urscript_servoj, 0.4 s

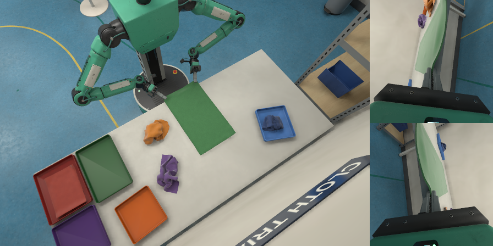R joints 28 56 -94 133 -57 -56 14, 388 -119 791, 85 47 -24, 27 0 96, 3. L joints 38 57 -106 133 -59 -60 20, 387 131 791, 85 -47 -24, -27 0 -96, 3. Torso joints 595. Base. Camera 1019 -326 2015, -31 17 -94, 53 85 -1
servoj([0.4860, 0.9809, -1.6462, 2.3242, -0.9929, -0.9828, 0.2428]) # right
rq_move(249) # right
servoj([0.6611, 1.0032, -1.8491, 2.3259, -1.0247, -1.0475, 0.3497]) # left
rq_move(248) # left
set_torso([0.595])
set_base([0.000, 0.000, 0.0000])

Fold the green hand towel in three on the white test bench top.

servoj([0.6059, 1.0041, -1.6121, 2.3995, -0.6101, -0.9497, 0.1356]) # right
rq_move(255) # right
servoj([0.7806, 1.0331, -1.8110, 2.4041, -0.6624, -0.9781, 0.2548]) # left
rq_move(253) # left
set_base([0.000, 0.000, -0.0001])
